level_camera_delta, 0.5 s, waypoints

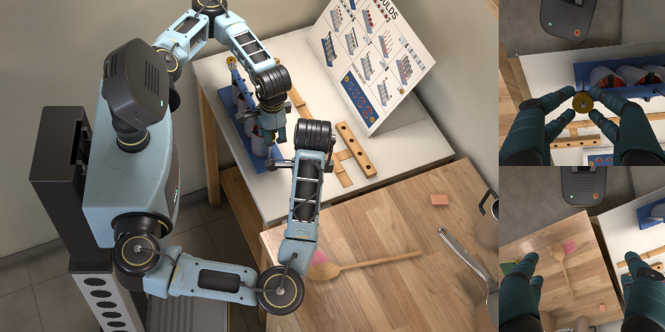R 128 1282 731, 0 100 0, -1 0 100, 112, tips 19 -66 131, 19 66 131, -19 66 131, -19 -66 131. L 60 1408 970, 0 100 0, -27 0 96, 18, tips 19 17 131, 19 -17 131, -19 -17 131, -19 18 131. Base. Camera 1550, 0 85 53, 100 0 0

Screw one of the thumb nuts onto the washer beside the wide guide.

R500500500500500500500 L500502501500513500489t500495500i500505500m500505500r500495500 B500500500
